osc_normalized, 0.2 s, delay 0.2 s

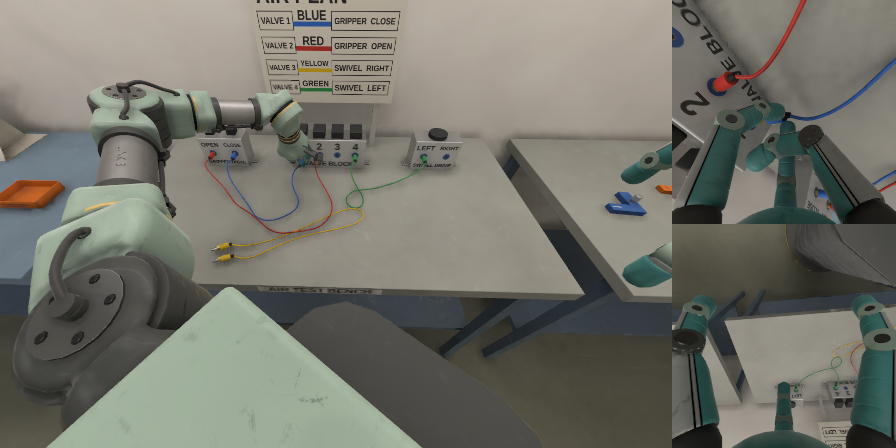R 363 -120 385, 0 0 -100, 0 100 0, 142, tips 0 -82 147, 71 41 147, -71 41 147. L 552 540 62, 35 23 -91, -76 -50 -42, 18, tips 0 -28 102, 11 -1 144, -12 -2 144. Base. Head 36 49. Camera 88 48 541, 52 39 -76, 59 -80 0

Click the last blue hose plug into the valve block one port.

[0.000, 0.000, 0.000, 0.000, 0.000, 0.000, -1.00, 0.000, 0.000, 0.000, 0.000, 0.000, 0.000, 0.000, 0.000, 0.000, 0.031, 0.021, 0.000, -0.017, 0.023, 0.030, 0.95, 0.000, 0.000, 0.000, 0.000, 0.000, 0.000, 0.000, 0.000, 0.000, 0.000, 0.000, 0.000, 0.000, 0.000]
